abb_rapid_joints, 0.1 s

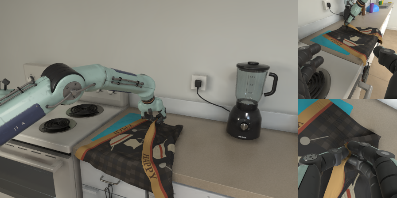R joints 15 51 -8 52 -6 42 32, 881 -489 98, 62 2 -78, 26 -95 19, 0, tips 0 -9 175, 15 9 177, -15 9 177. L joints 49 57 77 127 44 -16 -20, 599 -31 202, 51 -82 -27, -85 -52 0, 110, tips 0 67 177, 15 -65 178, -15 -65 178. Torso joints 486. Camera -139 -862 569, 88 35 -32, 38 -93 1
T_ROB_R: MoveAbsJ [15.2,50.7,-7.6,51.5,-5.9,41.8,32.3], vmax, fine, tool0;
T_ROB_R: g_MoveTo 0.0;
T_ROB_R: Set_thumb [0.0,-8.8,174.5];
T_ROB_R: Set_index [15.2,9.0,176.6];
T_ROB_R: Set_middle [-15.2,9.0,177.1];
T_ROB_L: MoveAbsJ [48.8,57.5,76.5,126.8,44.1,-15.7,-19.8], vmax, fine, tool0;
T_ROB_L: g_MoveTo 109.9;
T_ROB_L: Set_thumb [0.0,67.1,176.6];
T_ROB_L: Set_index [15.2,-65.3,177.9];
T_ROB_L: Set_middle [-15.2,-65.3,178.2];
Set_torso [486.0];

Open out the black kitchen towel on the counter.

T_ROB_R: MoveAbsJ [12.4,47.0,-13.7,54.9,-4.9,36.0,43.4], vmax, fine, tool0;
T_ROB_R: Set_thumb [0.0,-2.4,171.8];
T_ROB_R: Set_index [15.2,3.7,174.2];
T_ROB_R: Set_middle [-15.2,2.9,174.8];
T_ROB_L: g_MoveTo 110.3;
T_ROB_L: Set_thumb [0.0,67.4,176.5];
T_ROB_L: Set_index [15.2,-65.7,177.9];
T_ROB_L: Set_middle [-15.2,-65.7,178.2];
